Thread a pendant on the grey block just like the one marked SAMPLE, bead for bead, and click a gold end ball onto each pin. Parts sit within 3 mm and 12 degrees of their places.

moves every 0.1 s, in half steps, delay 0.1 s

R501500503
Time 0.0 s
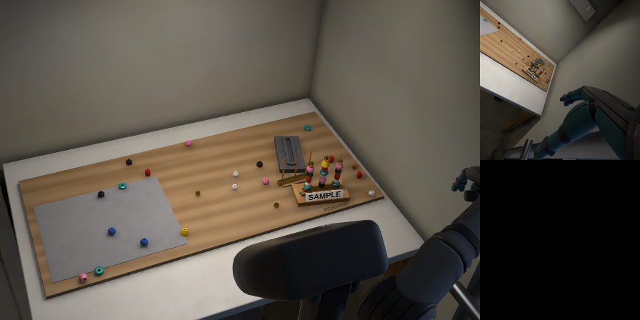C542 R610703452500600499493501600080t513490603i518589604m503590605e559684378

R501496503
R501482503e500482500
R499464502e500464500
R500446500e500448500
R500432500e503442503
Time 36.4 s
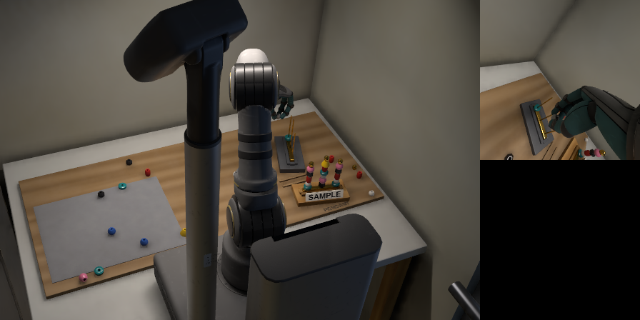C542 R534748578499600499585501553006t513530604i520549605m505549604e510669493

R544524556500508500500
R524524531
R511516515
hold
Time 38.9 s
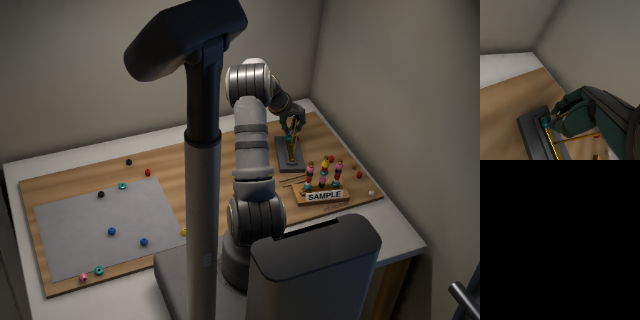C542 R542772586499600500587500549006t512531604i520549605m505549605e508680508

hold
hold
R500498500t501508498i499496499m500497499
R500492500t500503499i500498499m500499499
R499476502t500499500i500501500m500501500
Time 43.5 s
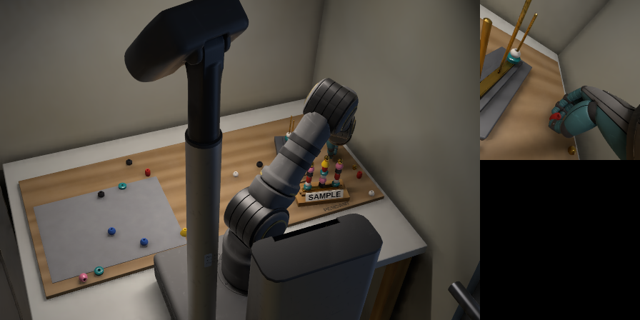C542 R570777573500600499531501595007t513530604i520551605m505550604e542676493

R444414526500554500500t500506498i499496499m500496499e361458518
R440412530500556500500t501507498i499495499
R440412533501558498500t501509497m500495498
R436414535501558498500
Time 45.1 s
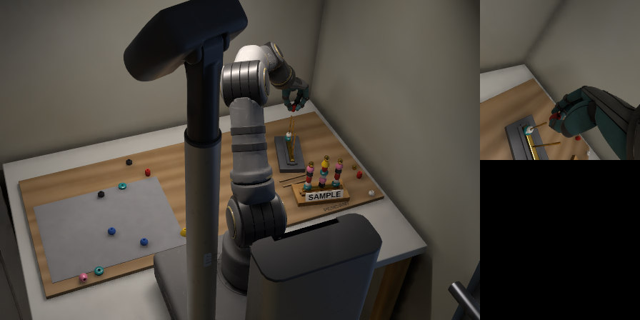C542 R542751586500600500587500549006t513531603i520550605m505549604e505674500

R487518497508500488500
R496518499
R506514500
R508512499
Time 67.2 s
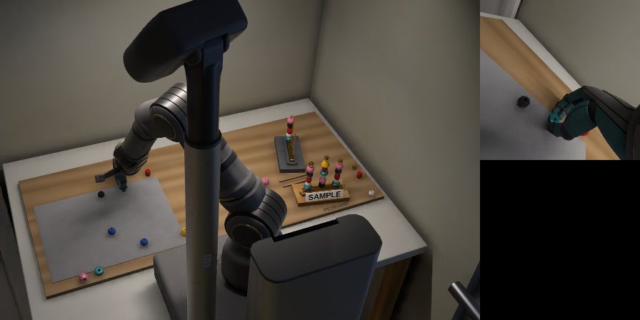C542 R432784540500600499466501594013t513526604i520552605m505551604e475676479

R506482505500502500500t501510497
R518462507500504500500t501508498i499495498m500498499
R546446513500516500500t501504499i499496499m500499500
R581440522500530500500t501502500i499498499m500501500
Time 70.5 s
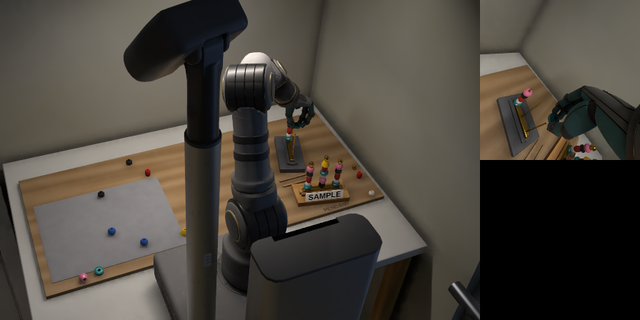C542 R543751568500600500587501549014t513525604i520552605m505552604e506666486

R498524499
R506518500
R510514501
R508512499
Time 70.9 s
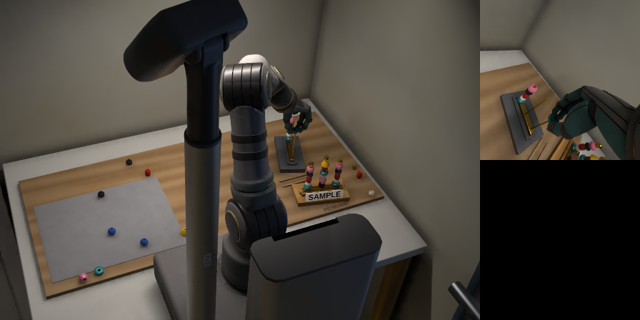C542 R543755567500600500587500549014t513525604i520552605m505552604e505667488

R506514500
R503528500
R500544500
R500562500
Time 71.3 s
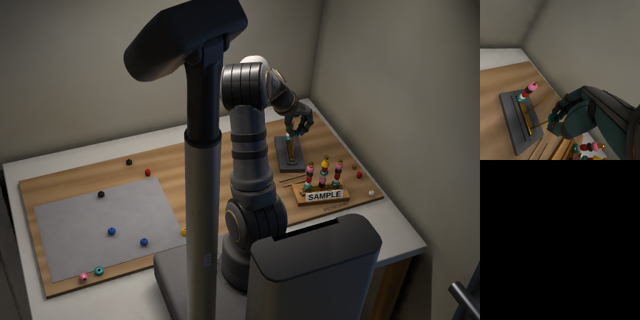C542 R544758567500600500587501549014t513525604i520552605m505552604e504668490

R497572500
R497572500
R497566500
R499546502
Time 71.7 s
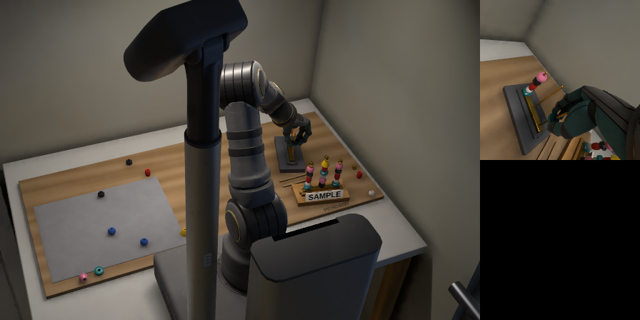C542 R543769567500600500587501549014t513525604i520552605m505552604e501672496

hold
hold
hold
R500500500
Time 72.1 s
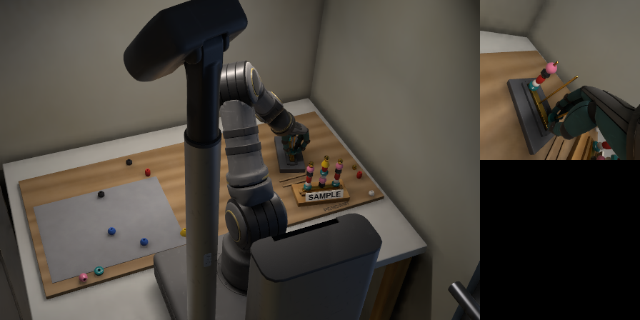C542 R543773567500600500587501549014t513525604i520552605m505552604e500674498

hold
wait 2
R500496500t501502500i500499500
R500490500t499500500i500499500
R500470500t500499500i500501500m500501500
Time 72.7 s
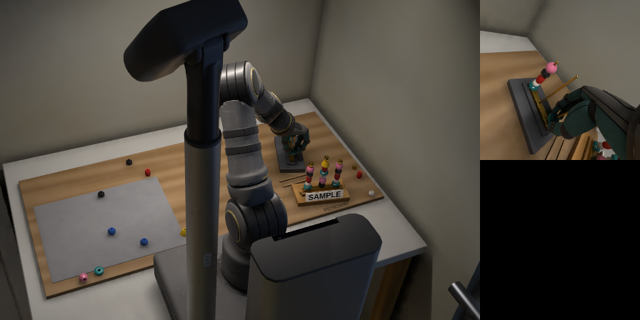C542 R543773567500600500587501549015t513525605i520553605m505552604e500673498

R500446503t500498500i500502500m500502500
R500416503t500497500i500503500m500503500
R500392503t500497500i500503500m500504500
R496382499t500492500i500508500m500509501
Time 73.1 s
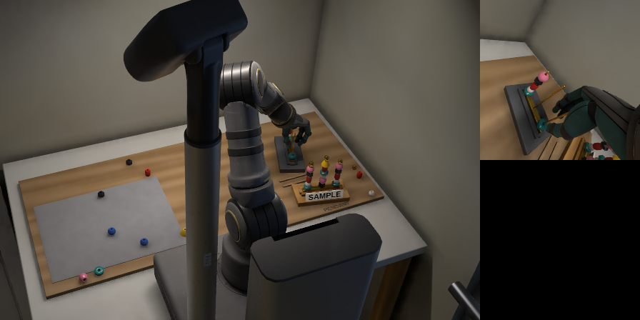C542 R543762568500600500587500549020t512522605i520556605m505555604e503669492

R487388494t500492500i500509500m500509501
R458418485499492502500i500507500
R427458475499482502500
R399508467497470500500m500502500
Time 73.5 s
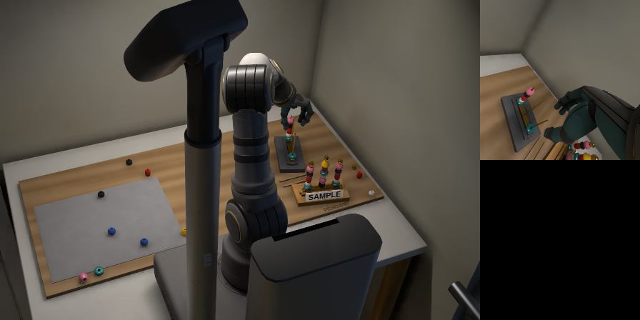C542 R538748566499600500585501552036t512515605i520564605m505563605e507664482

R389550463498464499500
R389582463500462500500
R389602463500460500500
R392612463499460502500
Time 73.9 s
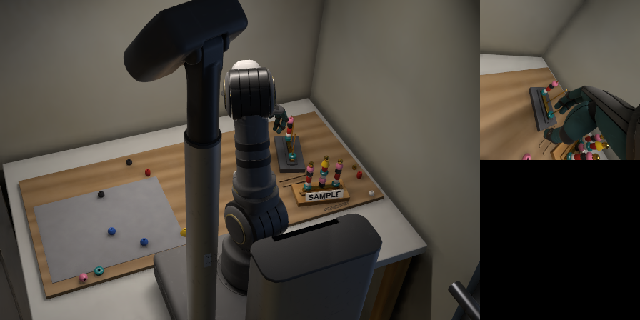C542 R522758560500600500574500567037t512514605i520564605m505565605e506663478

R396614464499460502500
R415602470499468502500
R437582478499476502500
R464554487
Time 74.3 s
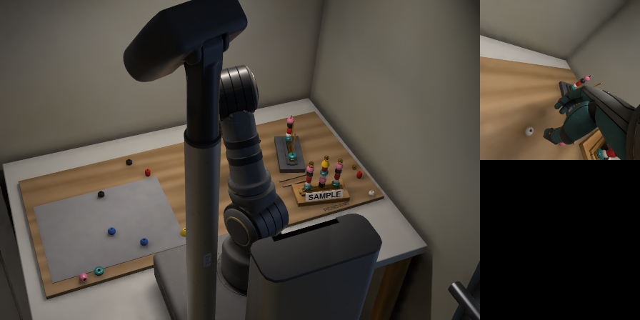C542 R508774556500600499561500580037t512514605i520564605m505565605e496667483

hold
hold
hold
hold
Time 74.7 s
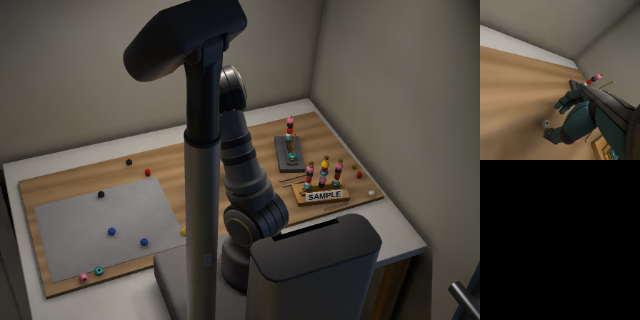C542 R505777555500600499558501581037t512514605i520564605m505565605e493668484

hold
R499524502t500507500i500494500m500495500
R499546502t500512500i500489500m500489500
R499550502t500513500i500488500m500488500
R500536500t500508500i500494500m500491500
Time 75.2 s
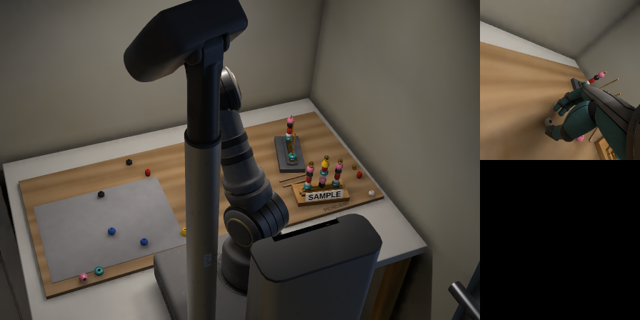C542 R505782555500600499558501581019t512524605i520555606m505556605e488671487

Rt501505499i500497499m500498499
Rt500501500i500497500m500498500
Rt500502500i500498500m500499500
R503502500t501507498i499497499m500496499
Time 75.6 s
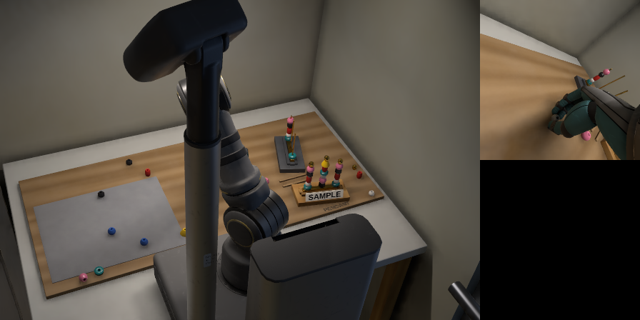C542 R505784555500600499558501581011t513528605i520551605m505552605e486673488

Rt501512496i499494498m500494498
R503498500t501513495m500494497
R506480502m500494498
R516456506500504500500i499495498
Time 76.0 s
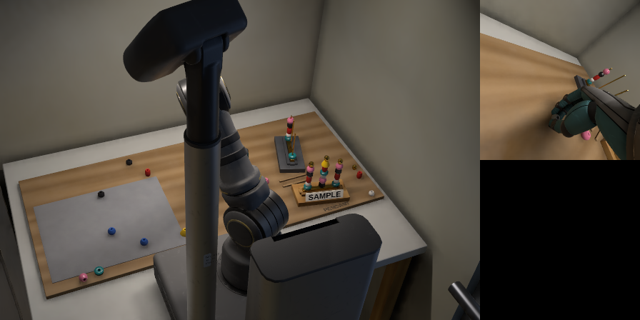C542 R505784555500600499558501581006t513531603i520550605m505551605e487672488

R541426514500514500500t500510497i499494498
R570406523500524500500m499493497
R592392531500532500500
R603390533500538500500
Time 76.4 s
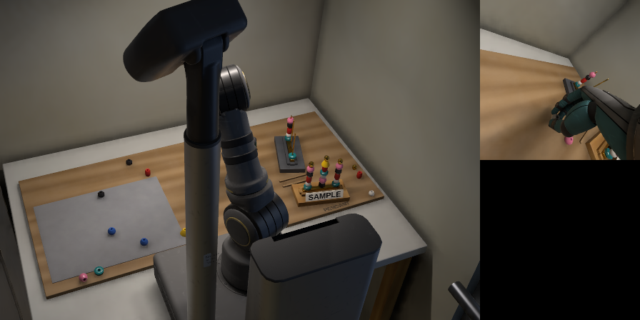C542 R514771558500600499566501575006t513531604i520549605m505550605e499666484

R606390536500540500500
R609396535500540500500
R614412536500538500500
R615432538500534500500t500509497i499496499m501495498
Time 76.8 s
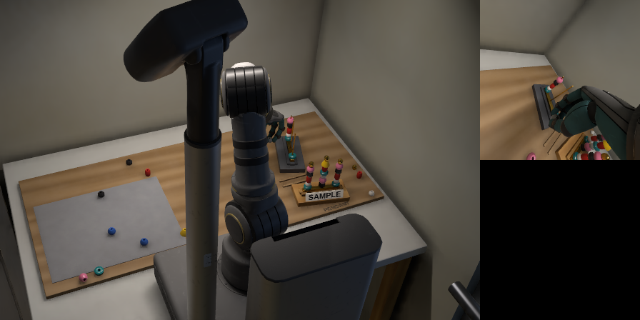C542 R530755563499600500580501560006t513531604i520549605m504550605e506664481

R596462532498528499500
R570488526498518499500
R540502515500510500500t499508497
Rt499507498i499496499m499496498
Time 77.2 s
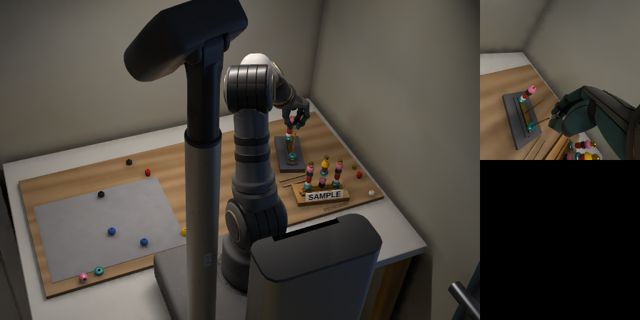C542 R542751567499600499587501550006t513531604i520549605m506550605e507665485

Ri499497499
Rt499507498
hold
Rt500506498
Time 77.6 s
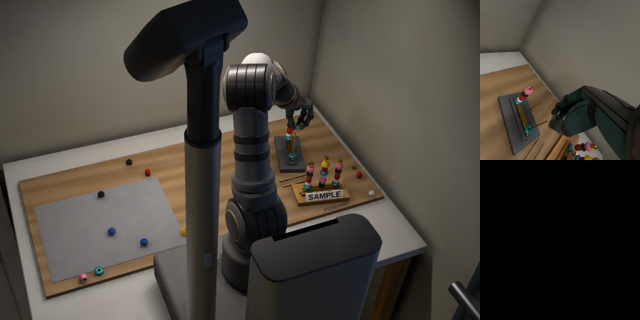C542 R543752567499600500587501549007t513530604i520549605m505550605e507666486

R499500502
R492508503
R485514505501500498500
R488518505t500507497
R496516505
R506514502t499508497
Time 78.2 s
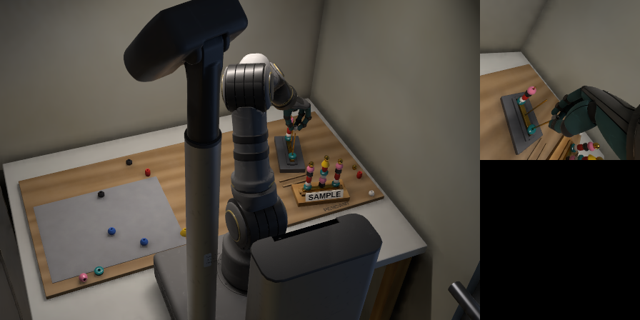C542 R542753568500600500587500549006t513530604i520549605m505550605e506666487

R510512501t500510497i499496498m500495498
R510510501
R504512501
R502520501
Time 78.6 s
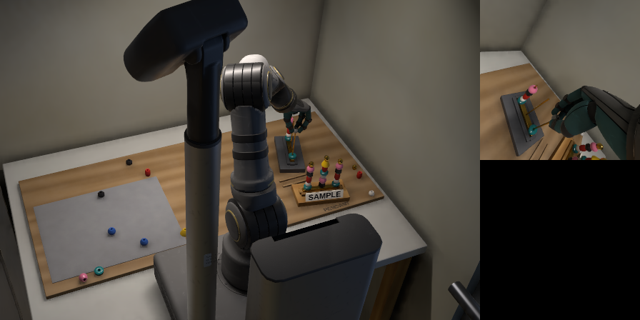C542 R543755568500600500587500549006t513531604i519549604m505550605e506667488

R500532500
R500546500
R500554500
R500560500
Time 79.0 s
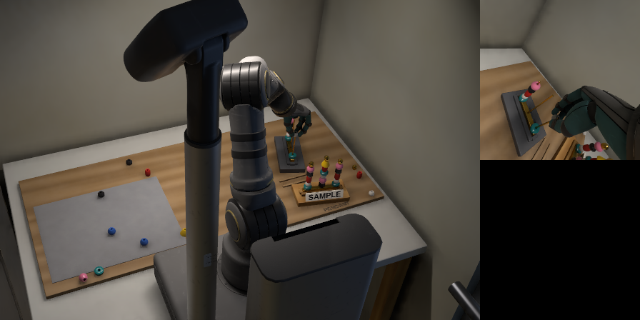C542 R543760568500600500587500549006t513531604i519549604m505550605e504669491

R497562500
R497556500
R497546500
R500530500
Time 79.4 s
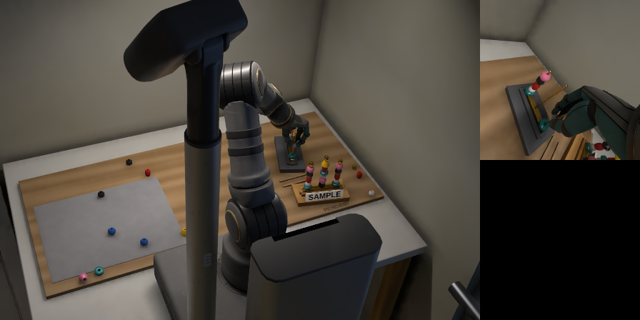C542 R543769568500600500587500549006t513531604i519549604m505550605e501672496

hold
hold
R500502500
hold
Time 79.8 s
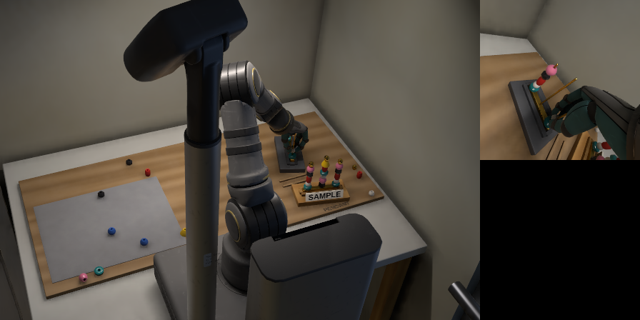C542 R542772568500600500587500549006t513531604i519549604m505550605e500673498

Rt499510497m500494497
Rt499507498i500497499m500495498
R502498501t500502499i500499499m500498499
R502492501t501500500i500501500m500501500
R500474500t500499500i500502500m500502500
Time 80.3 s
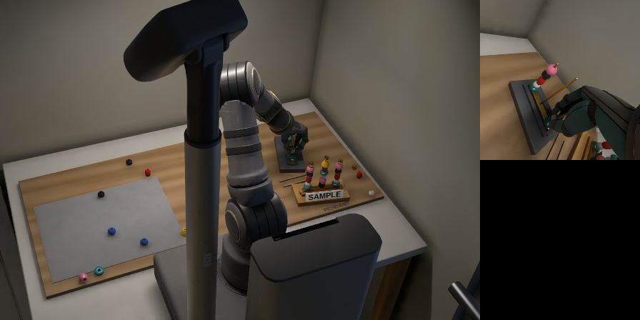C542 R543772568500600500587500549007t512530604i520549604m505550605e500673497

R500452500t500498500i500502500m500502500
R498424499t500498500i500503500m500502500
R501404498t500494500i500506500m500506500
R508398497500502500500t500489500i500511501m500510500
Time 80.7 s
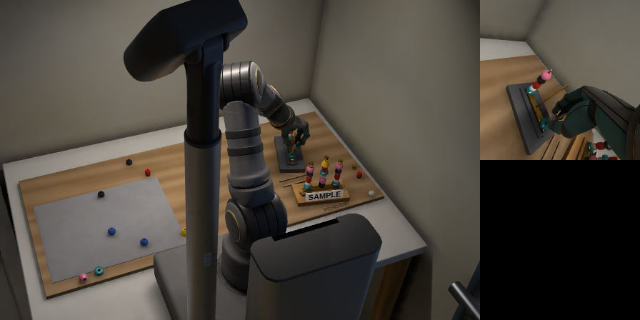C542 R542765568500600500587500549012t513528604i520552604m505553605e503669492

R520406496499508502500t500490500i500508501
R545436491499520502500t500493500i500505500m501505500
R569470487499532502500t500496500i500502500
R585508483500542500500
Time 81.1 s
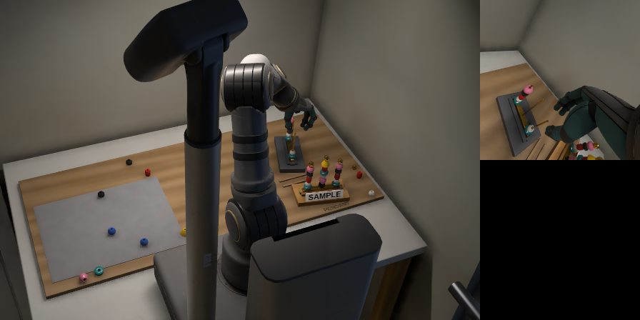C542 R546752567499600500590501545031t513518604i520561605m505562605e507666487

R589534482498548499500
R589548482498550499500
R591556480498552499500
R591556480500552500500
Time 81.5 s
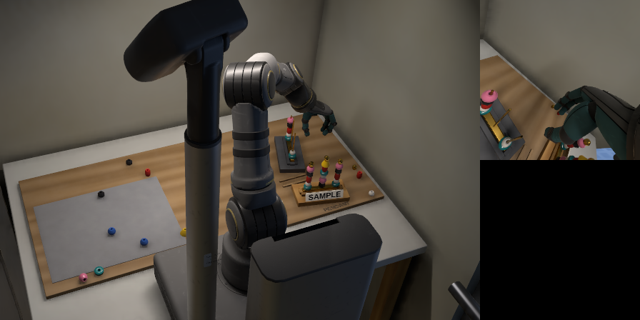C542 R559756564499600500598501521033t512516604i520562605m506562605e507670495

R589556482500552500500
R591554483500552500500
R591554483500552500500
R594556483500552500500
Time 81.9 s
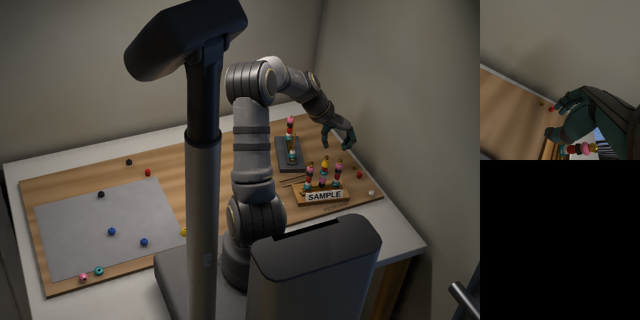C542 R573764561499600500600501494033t512516604i520562605m506562605e510678506

R591558483500550500500
R575556485501540498500
R556550487501530498500
R531534492501518498500
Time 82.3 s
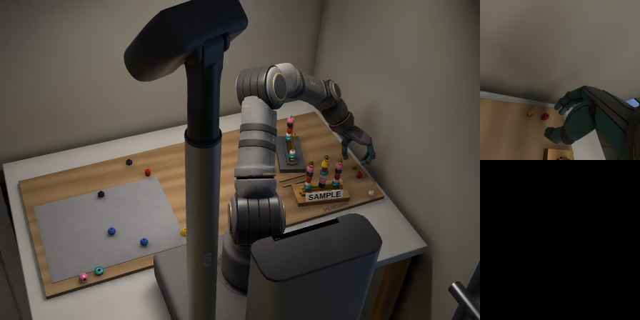C542 R586773558499600500595501469033t512516604i520562605m506562605e516687514

R515520495
hold
hold
R500500500
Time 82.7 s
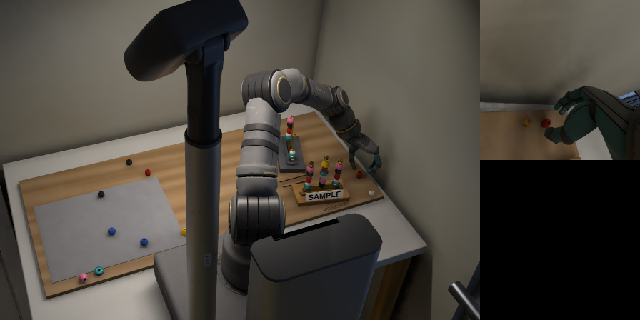C542 R589776557499600500593501464033t512516604i520562605m506562605e517689515

hold
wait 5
R497522497t500506500i500495500m500495500
R497542497t500511500i500490500m500489500
R497546497t500512500i500489500m500489500
